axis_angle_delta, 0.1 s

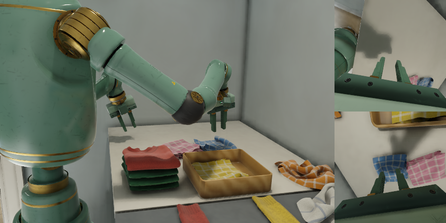R 556 -226 904, 17 10 -98, -96 23 -14, 30. L 360 92 862, 35 -2 -94, 89 -30 34, 30. Base. Camera -233 -977 1222, 58 78 -24, 81 -59 1

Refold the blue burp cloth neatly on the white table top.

right position: -2.4 -1.9 0.6; rotation: 0.84 0.50 -0.20 2.3
left position: 0.0 0.0 0.0
base: 0.0 0.0 0.0
